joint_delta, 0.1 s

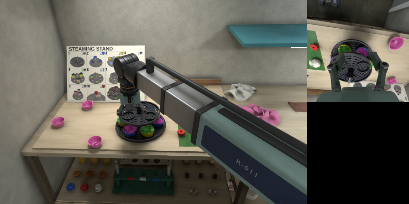R joints 29 93 103 105 0 -93 30, 635 -321 930, 0 -1 -100, 86 51 0, 73. Torso joints 630. Base. Camera 272 268 1456, 35 -76 -55, -91 -40 -3

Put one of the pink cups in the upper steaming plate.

R442484504504504513543500 B500500500
